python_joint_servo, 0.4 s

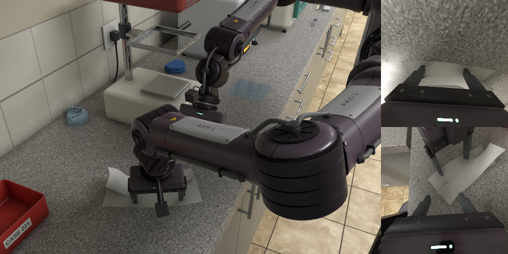R joints 92 2 -108 84 -41 9 -96, 440 197 63, -3 53 -85, 100 3 -1, 70. L joints 88 75 -108 103 -52 7 58, 473 318 16, 20 -33 -92, 86 52 0, 96. Torso joints 795. Camera 144 852 647, 35 -74 -57, -90 -43 2
right.servo_j([1.609, 0.038, -1.888, 1.470, -0.708, 0.154, -1.670])
right.gripper.move(0.070)
left.servo_j([1.533, 1.317, -1.877, 1.794, -0.906, 0.123, 1.013])
left.gripper.move(0.096)
torso.move(0.795)

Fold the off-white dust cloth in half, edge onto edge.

right.servo_j([1.609, 0.037, -1.888, 1.467, -0.709, 0.156, -1.671])
left.servo_j([1.541, 1.248, -1.891, 1.701, -0.973, 0.234, 0.732])
